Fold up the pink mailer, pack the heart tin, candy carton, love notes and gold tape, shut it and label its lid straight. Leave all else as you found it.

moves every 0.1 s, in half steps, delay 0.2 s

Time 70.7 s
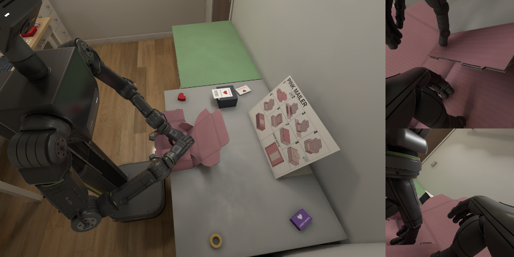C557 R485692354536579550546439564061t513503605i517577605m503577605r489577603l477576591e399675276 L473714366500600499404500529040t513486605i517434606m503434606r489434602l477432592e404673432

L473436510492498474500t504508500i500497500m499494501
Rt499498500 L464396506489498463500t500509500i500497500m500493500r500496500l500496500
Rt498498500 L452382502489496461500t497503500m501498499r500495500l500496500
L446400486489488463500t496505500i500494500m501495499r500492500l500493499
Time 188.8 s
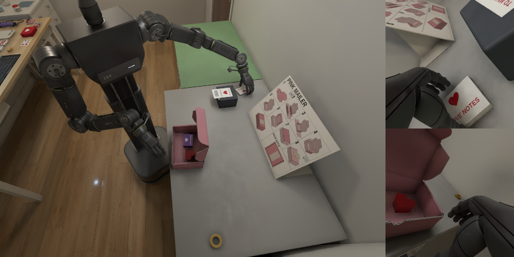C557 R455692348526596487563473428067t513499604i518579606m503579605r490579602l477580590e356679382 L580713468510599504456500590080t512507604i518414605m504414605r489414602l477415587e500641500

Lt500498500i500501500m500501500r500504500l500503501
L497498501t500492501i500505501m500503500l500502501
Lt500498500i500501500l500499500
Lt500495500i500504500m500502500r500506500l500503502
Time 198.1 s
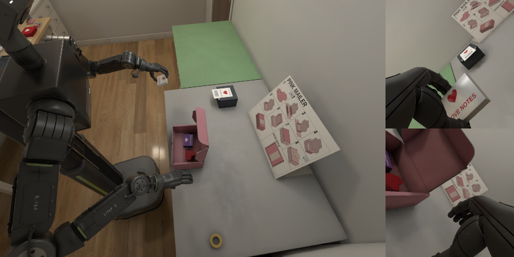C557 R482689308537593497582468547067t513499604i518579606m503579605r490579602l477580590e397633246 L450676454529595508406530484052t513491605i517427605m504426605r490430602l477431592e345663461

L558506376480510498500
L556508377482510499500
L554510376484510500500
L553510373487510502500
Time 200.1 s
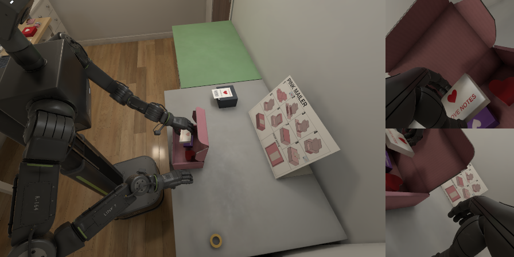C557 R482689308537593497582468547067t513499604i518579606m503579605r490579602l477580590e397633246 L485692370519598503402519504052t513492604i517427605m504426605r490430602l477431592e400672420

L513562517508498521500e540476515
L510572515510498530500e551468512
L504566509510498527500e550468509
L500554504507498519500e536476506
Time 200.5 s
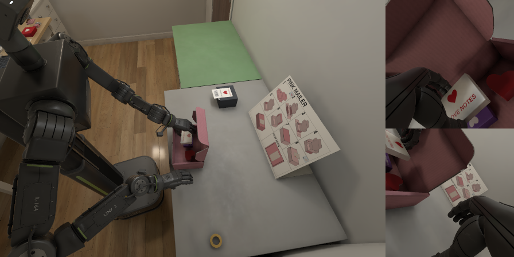C557 R483689308537593497582468547067t513499604i518579606m503579605r490579602l477580590e397633246 L487697371513599506401513504052t513492604i517427605m504426605r490430602l477431592e403670422

L498536503t500484499i500509500m500505500r500502500
L496518502t501500500i500501500m500501500r500501500
Lt500501500i500499500m500499500r500499500l500499500
L496508502t500501500i500498500m500498500r500498500l500498500
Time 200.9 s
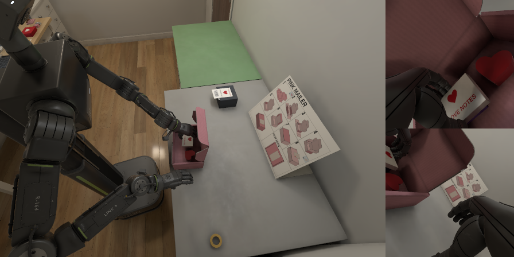C557 R483689308537593497582468547067t513499604i518579606m503579605r490579602l477580590e397633246 L487708372501599511400501503053t513492605i517427605m504426605r490430602l477431592e409666423

Lt500501500i500498500m500498500r500497501l500497500
Lt500502500i500498500m500498500r500497501l500497500
Lt500510500i500492500m500492500r500489501l500492499
Lt500511500i500492500m499490500r500484501l500491498
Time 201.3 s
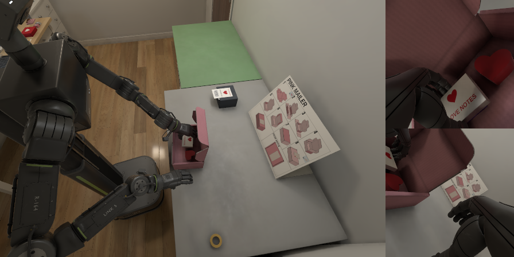C557 R482689308537593497582468547067t513499604i518579606m503579605r490579602l477580590e397633246 L487708372501599511400501503058t513494605i517424605m504424605r489429601l477429592e410665423

Lm499492500r500485500
Lt500503500i500497500m499497500r500491499l500495498
Li500499500m500501500r500501500
Lt500499500i500502500m500503500r500504501
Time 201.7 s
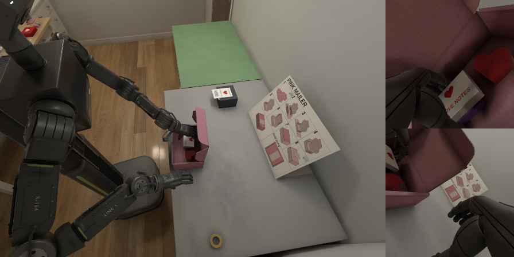C557 R483689308537593497582468547067t513499604i518579606m503579605r490579602l477580590e397633246 L487709373501599511400500503077t513505605i517416605m504414605r489414602l477420590e409666423

Lm500503500r500505501
hold
hold
hold
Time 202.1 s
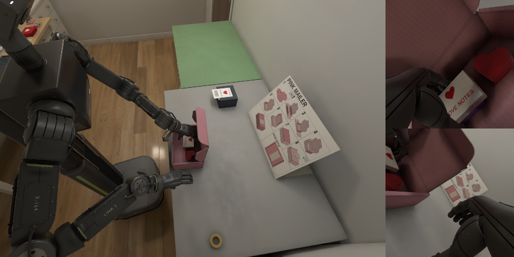C557 R483689308537593497582468547067t513499604i518579606m503579605r490579602l477580590e397633246 L487709373500599511400500503075t513504605i517417605m503416605r489416602l477417588e409666423

hold
hold
L495500504
hold
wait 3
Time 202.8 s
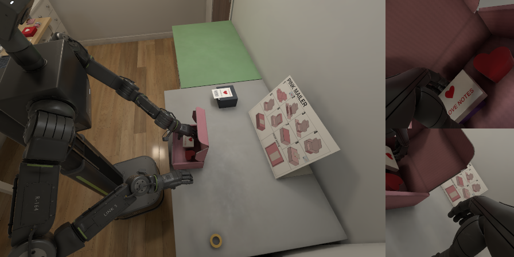C557 R483689308537593497582468547067t513499604i518579606m503579605r490579602l477580590e397633246 L487709373501599511400500503075t513504605i517417605m503417605r489416602l477417588e409666423

L496476502499500495500
L493452503496500488500
L489438503492500479500
L483436501488500469500
L479438504487500464500
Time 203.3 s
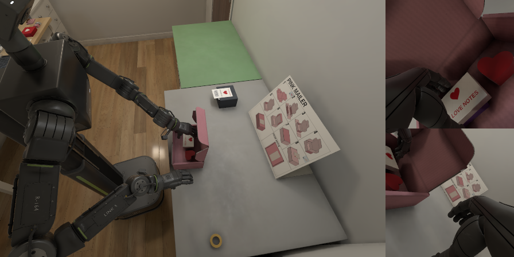C557 R483689308537593497582468547067t513499604i518579606m503579605r490579602l477580590e397633246 L486704373505599509400504503075t513504605i517417605m503417605r489416602l477417588e409666424

L479440504487500464500
L484458504490500473500
L490476501
hold
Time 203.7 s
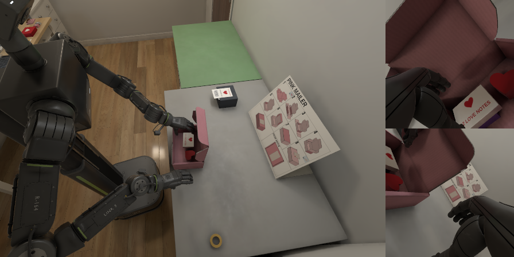C557 R482689308537593497582468547067t513499604i518579606m503579605r490579602l477580590e397633246 L484694373524597502403524502075t513504605i517417605m503417605r489417602l477417588e403669430

hold
hold
hold
R521504466502512504500
R544508431503522507500m500501500r500501500
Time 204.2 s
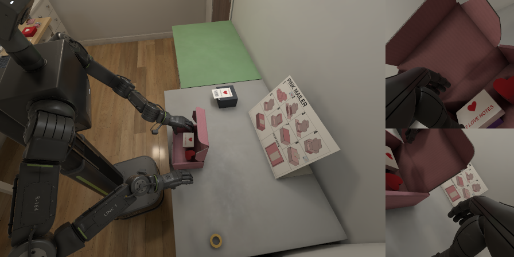C557 R483689308537593497582468547067t513499604i518579606m503579605r490579602l477580590e397633246 L484692373528596501404528502075t513504605i517417605m503417605r489417602l477417588e401670431

R562510404506532509500
R566508398506534509500i500501500l500501500 L499500502
R566504398506536509500e535478493
R564502398505536510500t500499500
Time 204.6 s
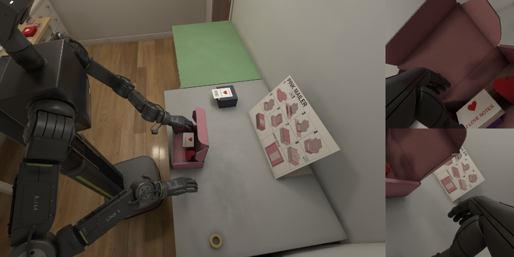C557 R488690299534594495588470538067t513499604i518579606m503580605r490580602l477580590e399632246 L484692373528596501404528502075t513504605i517417605m503417605r489417602l477417588e401670431

R565502397505536510500
R565504397505536510500
R564506394505536510500
R564506394505536510500i500501500m500501500r500501500
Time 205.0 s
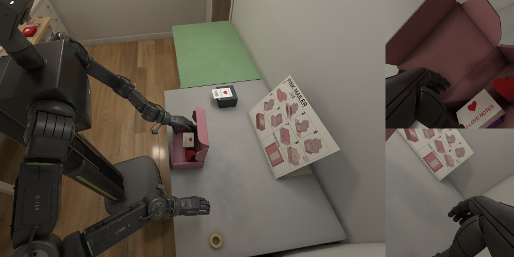C557 R500691281527596493595475518068t513499604i518580606m503580605r490580602l477580590e405628244 L484692373528596501404528502075t513504605i517417605m503417605r489417602l477417588e401670431

R563506396504536509500
R557506401505534508500
R539502428501524505500
hold
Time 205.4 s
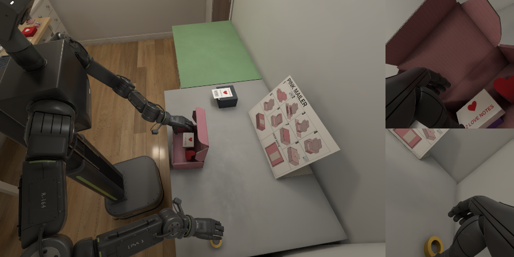C557 R511693263519598492598481498069t513498604i518581606m503580605r490581602l477580590e415623245 L484692373528596501404528502075t513504605i517417605m503417605r489417602l477417588e401670431

hold
hold
hold
R497498501
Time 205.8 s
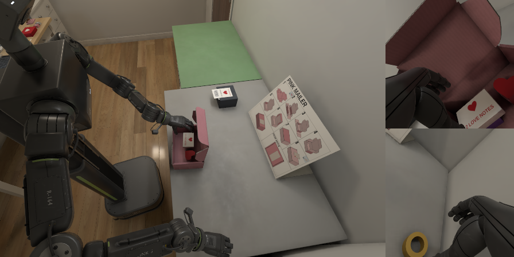C557 R516694254515598492598484487070t513498604i518581606m503581605r490581602l477580590e420622246 L484692373528596501404528502075t513504605i517417605m503417605r489417602l477417588e401670431

hold
hold
R504530505506502509500
R511560509512502519500
R516578512514502523500
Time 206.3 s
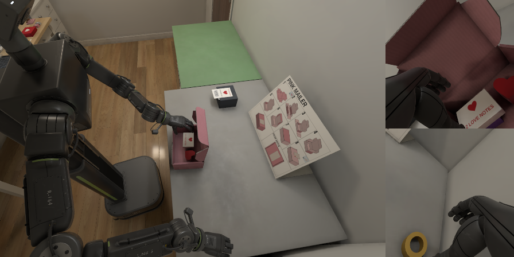C557 R516694254515598491598484487070t513498604i518581606m503581605r490581602l477580590e420622246 L484692373528596501404528502075t513504605i517417605m503417605r489417602l477417588e401670431

R515578514513500522500
R509570512510498515500
R504558509
R499538506
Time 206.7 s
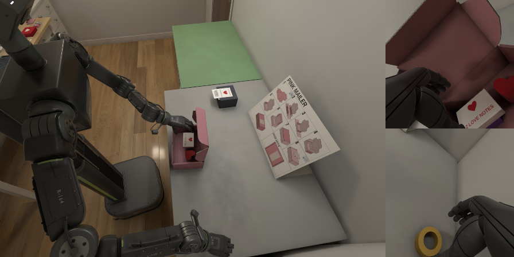C557 R518706255504600498599496485070t513498604i518581606m503581605r490581602l477580590e425631251 L484692373528596501404528502075t513504605i517417605m503417605r489417602l477417588e401670431

hold
hold
Rt500504500i500498500m500497500r500498500l500497501
Rt500506500i500496500m500495500r500496500l500495502
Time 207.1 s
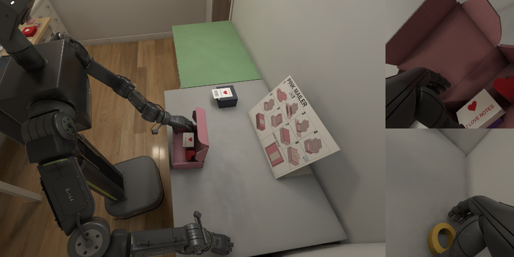C557 R519714256500600501599500486070t513498604i518581606m503581605r490581602l477580590e428637255 L484692373528596501404528502075t513504605i517417605m503417605r489417602l477417588e401670431

Rt500506500i500496500m500495500r500496500
Rt500504500i500496500m500495500r500496500
Ri500496500r500496500
Rt500507500i500498500m500499500
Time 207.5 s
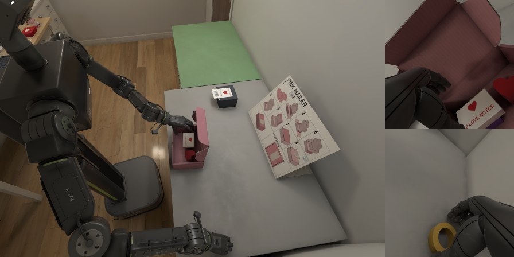C557 R519714256500600501599500486061t513503604i518577606m503576605r490578602l477575592e428638255 L484692373528596501404528502075t513504605i517417605m503417605r489417602l477417588e401670431

Rt500502500m500498500l500499500
Rt500505500i500496500m500495500r500495500l500496500
Rt500505500l500496500
Ri500496500m500495500r500495500l500496500
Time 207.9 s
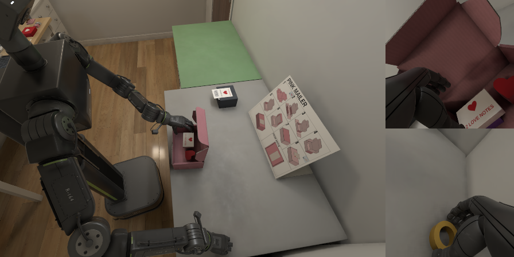C557 R519714256500600501599500486053t513508604i518574606m503573605r490574602l477574592e428638255 L484692373528596501404528502075t513504605i517417605m503417605r489417602l477417588e401670431

Ri500496500m500496500r500496500l500497500
Ri500495500
Rt500506500i500497500m500499500r500496500l500497500
Rt501517497i500493499m500496499
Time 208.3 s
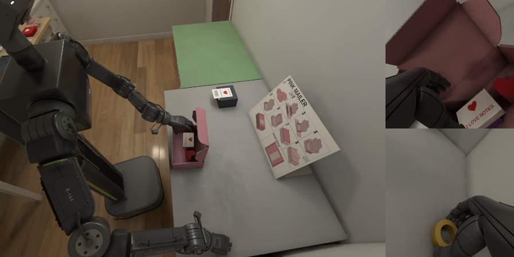C557 R519714256500600501599500486044t513512604i517569606m503568605r490568602l477569592e428638255 L484692373528596501404528502075t513504605i517417605m503417605r489417602l477417588e401670431

Rt502527493i500489498m500493498
Rt502527492i500487498m500491498
Rt502528492i500483497m500488498r500498500l500498500
R497494501m501487497r500497500l500497500
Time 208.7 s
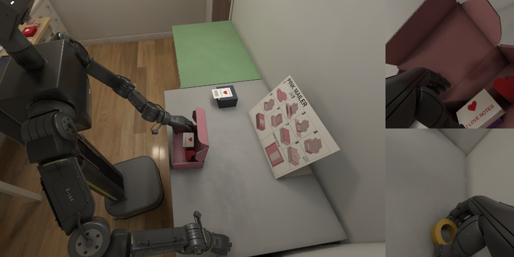C557 R519714256500600500599500486040t513516604i518567605m503568605r490565602l477566592e428638255 L484692373528596501404528502075t513504605i517417605m503417605r489417602l477417588e401670431

R499486502t501527492i499482497
R499460502
R497436501
R497442501
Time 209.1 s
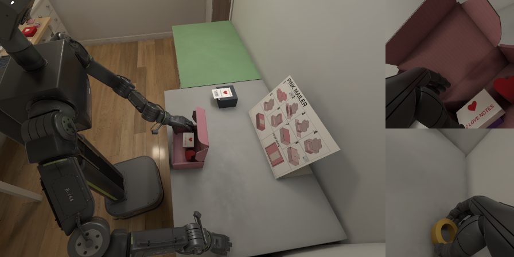C557 R519713256500600501599500486039t513516604i518567605m504568605r490562602l477564592e428637255 L484692373528596501404528502075t513504605i517417605m503417605r489417602l477417588e401670431

hold
R496486502
hold
hold
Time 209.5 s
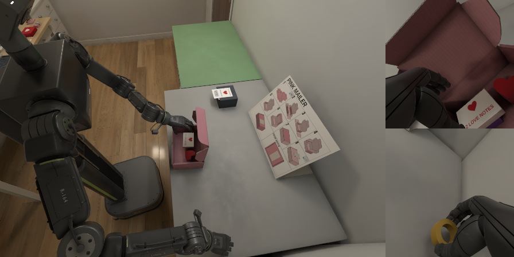C557 R519705256500600500599500486039t513516604i517567605m504568605r490562602l477563592e427632252 L484692373528596501404528502075t513504605i517417605m503417605r489417602l477417588e401670431

hold
hold
hold
R496496502
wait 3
R468490534501498498500 L479490534494500494500e479500539
R439484566500494496500 L461482568489498487500e451502573
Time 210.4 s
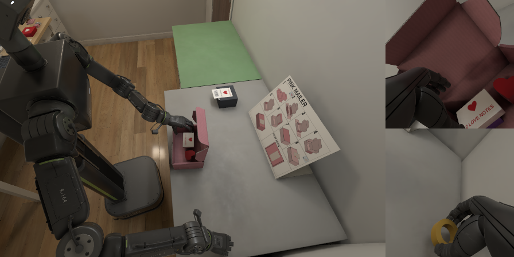C557 R519705256500600501599500486039t513516604i517567605m504568605r490562602l477563592e427631252 L484692373528596501404528502075t513504605i517417605m503417605r489417602l477417588e401670431

R417478590501490494500 L447476596485498482500
R410476600501488494500 L441476609485498479500
R410476602503486495500 L441476609485498479500
R411478605505486496500 L443474606486496480500
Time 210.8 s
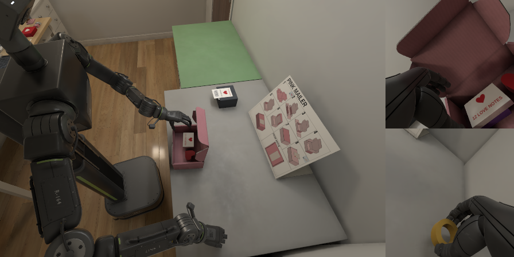C557 R512703264502600500599498488039t513516604i517567605m504568605r490562602l477563592e423625248 L479690382533594497406533500075t513504605i517417605m503417605r489417602l477417588e394670441

R412478608505486496500 L444476604486496480500e404468594
R412478608505486496500 L443476606486496480500
R412476603503488495500 L442476608486496480500
R413476602503488495500e460530497 L442476603485498482500
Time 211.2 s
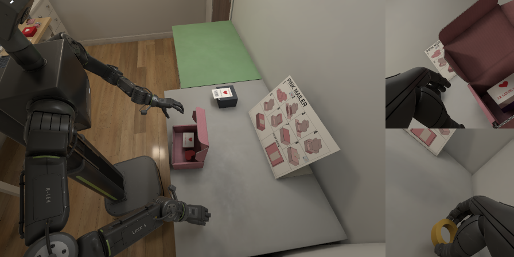C557 R498699281506600502600494496039t513516604i517567605m504568605r490562602l477563592e419617245 L470686399544589490410544495075t513504605i517417605m503417605r489417602l477417588e378667457

R422480602503488495500 L458484573489498487500
R431486606503488495500
R447492611503488495500
R463494615503486495500 L498498503
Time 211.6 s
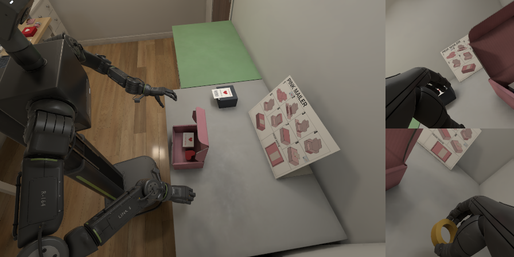C557 R483696299509600503600491503039t513516604i517567605m504568605r490562602l477563592e412621244 L462682416553583483415552490075t513504605i517417605m503417605r489417602l477417588e361659470

R482494622503486495500
R498492632504486493500
R509490636504486493500
R515486638504484493500 L497500501
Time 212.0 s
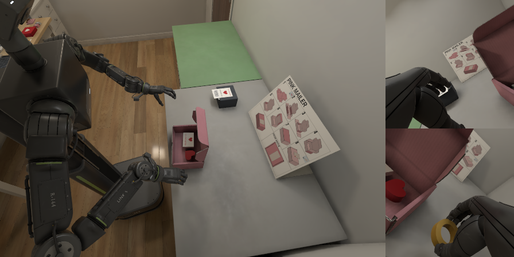C557 R476695317511599505599488510039t513516604i517567605m504568605r490562602l477563592e411636249 L461682417554582483416553489075t513504605i517417605m503417605r489417602l477417588e360658471

R516486636504484493500
R515488633504486493500
R516492631502486492500
R517496630502486492500e544556609
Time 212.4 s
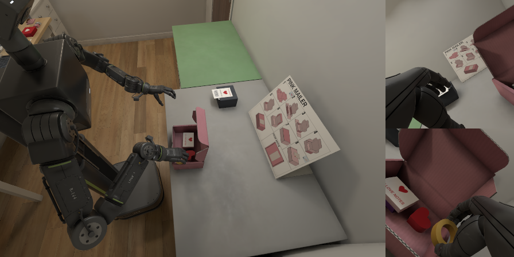C557 R479693340515599508597484517039t513516604i517567605m504568605r490562602l477563592e415656264 L461682418554582483416553489075t513504605i517417605m503417605r489417602l477417588e360658471

R519498628501486494500
R518498621503486495500
R513498587
hold
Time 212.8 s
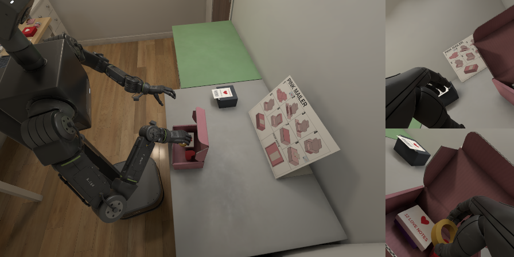C557 R482692363518598509595480525039t513516604i517567605m504568605r490562602l477563592e422667283 L461682418554582483416553489075t513504605i517417605m503417605r489417602l477417588e360658471

R499500513
hold
R498500499501500498500
hold
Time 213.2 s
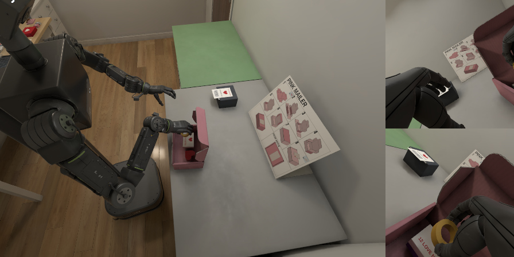C557 R484692374519598511593479529039t513516604i517567605m504568605r490562602l477563592e426670293 L461682418554582483416553489075t513504605i517417605m503417605r489417602l477417588e359658471

hold
hold
hold
R498498496
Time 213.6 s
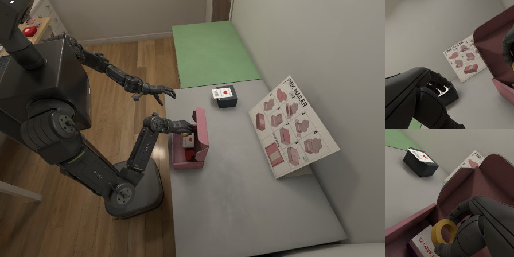C557 R484692374519597512593478529039t513516604i517567605m504568605r490562602l477563592e425670293 L461682418554582483416553489075t513504605i517417605m503417605r489417602l477417588e359658471

R499500495 L499500497
R500502496
hold
R499500497
hold
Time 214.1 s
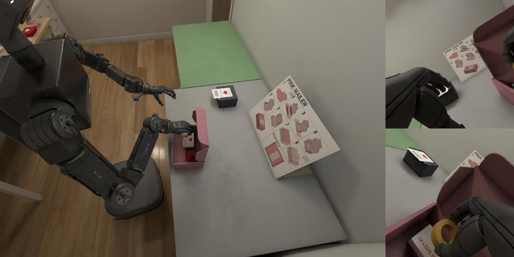C557 R484693374519597512593478529039t513516604i517567605m504568605r490562602l477563592e425670292 L461682418554582483416553489075t513504605i517417605m503417605r489417602l477417588e360658471

hold
hold
R512524496494500510500
R523546493488502521500
R526554492483502527500
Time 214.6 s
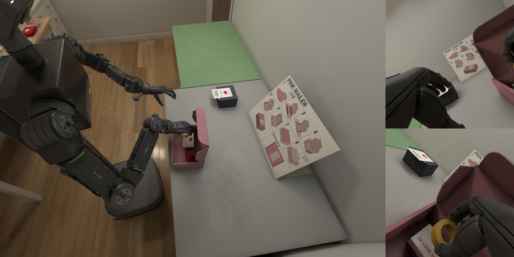C557 R484693373519598511593478529039t513516604i517567605m504568605r490562602l477563592e425670292 L461682417554582483416553489075t513504605i517417605m503417605r489417602l477417588e360658471

R518548494482500529500
R507538497487500522500
R499532497492500514500t501522494i501487498m499491498
R497520498t500507499i500496500m500497500
